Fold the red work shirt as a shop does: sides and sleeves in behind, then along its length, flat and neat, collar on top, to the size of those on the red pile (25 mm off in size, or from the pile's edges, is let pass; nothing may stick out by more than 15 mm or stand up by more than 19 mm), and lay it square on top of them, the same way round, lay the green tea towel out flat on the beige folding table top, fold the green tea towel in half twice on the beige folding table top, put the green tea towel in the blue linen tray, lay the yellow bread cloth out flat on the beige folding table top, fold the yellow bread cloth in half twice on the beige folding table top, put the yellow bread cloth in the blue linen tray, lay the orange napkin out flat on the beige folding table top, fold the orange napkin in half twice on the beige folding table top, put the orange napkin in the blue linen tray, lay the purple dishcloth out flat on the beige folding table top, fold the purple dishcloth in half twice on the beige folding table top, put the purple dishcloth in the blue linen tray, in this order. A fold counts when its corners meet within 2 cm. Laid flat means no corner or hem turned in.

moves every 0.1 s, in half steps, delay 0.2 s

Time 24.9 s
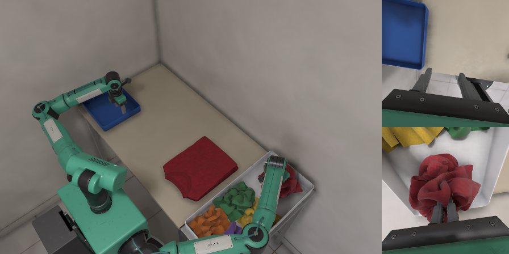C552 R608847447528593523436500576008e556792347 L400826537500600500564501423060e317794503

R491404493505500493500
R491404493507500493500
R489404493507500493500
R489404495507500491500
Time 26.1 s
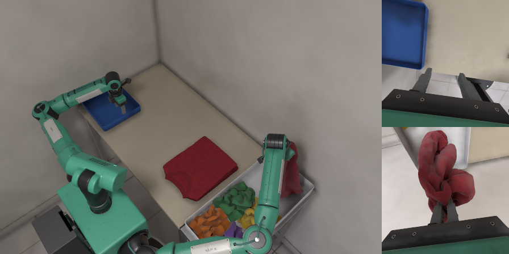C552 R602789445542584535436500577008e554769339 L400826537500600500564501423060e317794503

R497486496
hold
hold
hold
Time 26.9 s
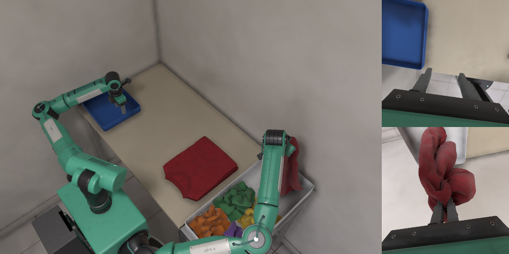C552 R601783445544582537436500577008e554767339 L400826537500600500564501423060e317795503

R499466496e500468502 L499466496e505468503
R499460496e501462504 L497460496e505464503
R499452496e499456504 L497452496e505458503
R499444496e499452506 L500444498e507456505
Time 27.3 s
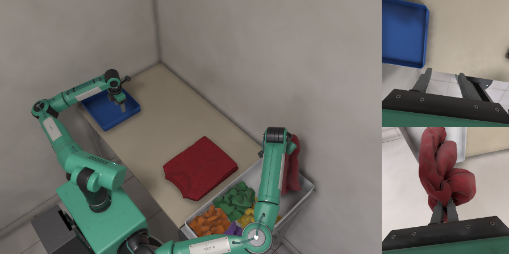C552 R602778445544582537436500577008e553762339 L400821537500600500564500423060e317791503

R499442496e499452506 L500442498e509458507
R500444498e499452506 L500444498e507456505
R499448496e499454504 L499450496e505456503
R499452496e501456504 L499450496e505456503
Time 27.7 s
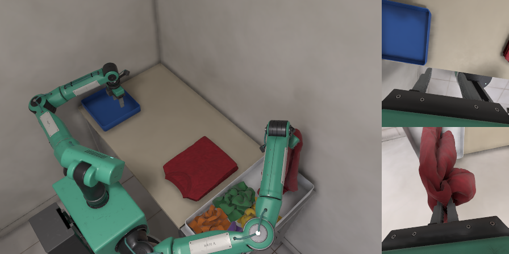C552 R602768445544582537436500576008e553752339 L400810537500600500564501423060e317781504

R499452496e501456504 L499452496e505456503
R499450496e499454504 L499450496e505456503
R497452496e499454504 L499452496e505456503
R497452496e499456504 L499452496e505458503
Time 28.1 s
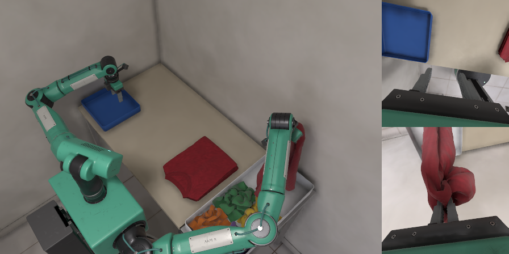C552 R602756445544582537436500577008e553740339 L400799537500600500564501423060e317769503

R499456496e501460504 L499456496e505460503
R499454496e501458504 L500454498e507460505
R499452496e501456504 L500452498e507458505
R499448496e499454504 L499450496e505456503
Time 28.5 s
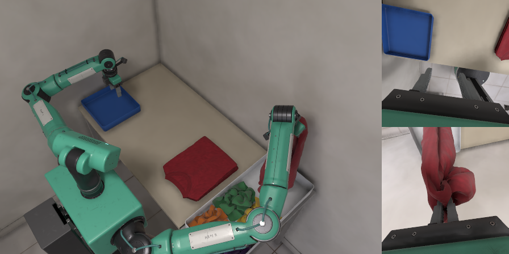C552 R601748445544582537436500577008e553733339 L400790537500600500564501423060e317762503

R499450494e499454504 L499450496e505456503
R499454494e501456504 L499452496e505456503
R499452496e501456504 L499452496e505458503
R499452496e499456506 L499452496e505456503
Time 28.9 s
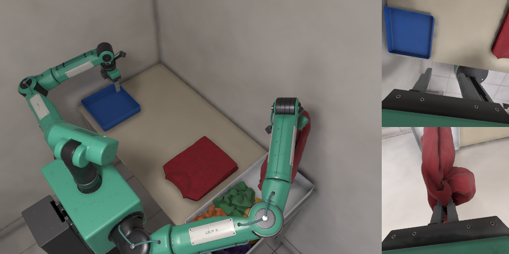C552 R602738445544582537436500577008e553723339 L400781537500600500564501423060e317752504

R497452496e499456504 L499452496e505456503
R499456496e501458504 L499454496e505460503
R499454496e499458506 L499456496e505460503
R499452496e501458506 L499456496e505460503
